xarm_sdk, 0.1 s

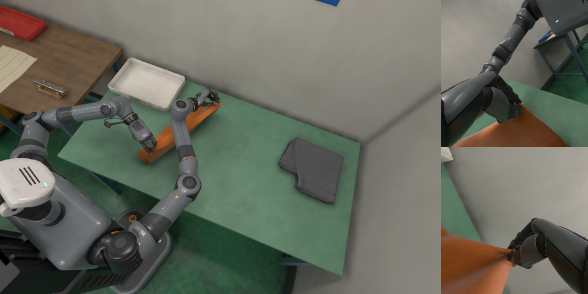R 806 -25 189, 53 -50 -68, 84 36 40, 0, tips 17 35 124, 24 52 125, 6 53 124, -13 47 121. L 424 51 173, -7 -40 -91, 14 90 -40, 1, tips 18 -33 124, 24 -51 125, 6 -50 124, -13 -48 121. Base. Camera 198 -420 1162, 39 20 -90, 59 -81 8
right.set_servo_cartesian([806.1, -25.1, 189.5, 149.6, 38.1, 93.1])
right.set_gripper_position(4)
right.move_thumb(17.2, 35.4, 124.2)
right.move_index(23.9, 52.1, 125.3)
right.move_middle(5.6, 52.6, 124.4)
right.move_ring(-12.6, 47.5, 120.7)
left.set_servo_cartesian([423.9, 51.4, 172.8, -156.1, -0.5, 171.0])
left.set_gripper_position(8)
left.move_thumb(17.9, -33.4, 123.9)
left.move_index(23.8, -51.4, 125.2)
left.move_middle(5.6, -50.4, 124.1)
left.move_ring(-12.6, -47.5, 120.5)
base.move(0.0, 0.0, 0.0)

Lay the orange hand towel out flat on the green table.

right.set_servo_cartesian([806.0, -37.1, 179.0, 151.0, 37.0, 91.9])
right.set_gripper_position(0)
right.move_thumb(20.2, 65.9, 110.3)
right.move_index(21.9, 33.4, 116.5)
right.move_middle(5.6, 43.7, 120.1)
right.move_ring(-13.1, 47.9, 120.5)
left.set_servo_cartesian([423.3, 40.0, 162.6, -156.6, -0.4, 171.0])
left.set_gripper_position(0)
left.move_thumb(20.4, -63.7, 111.6)
left.move_index(21.7, -30.7, 115.7)
left.move_middle(5.6, -42.9, 120.2)
left.move_ring(-12.2, -48.3, 120.9)
